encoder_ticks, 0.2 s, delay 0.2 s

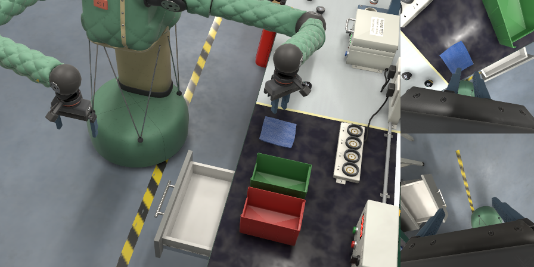R joints 100 10 -86 80 98 -97 70, 810 156 929, 0 0 -100, 0 -100 0, 110. L joints -25 82 50 105 89 -115 55, 535 747 926, 0 0 -100, 71 -71 0, 28. Torso joints 432. Camera 1787 811 2172, -64 -17 -75, -27 96 1
3185,2165,1068,2955,3167,945,2848,110,1758,2986,2615,3240,3060,744,2671,28,432

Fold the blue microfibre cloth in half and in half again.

3186,2165,1068,2955,3168,944,2848,110,1727,2969,2630,3247,3041,756,2850,28,430
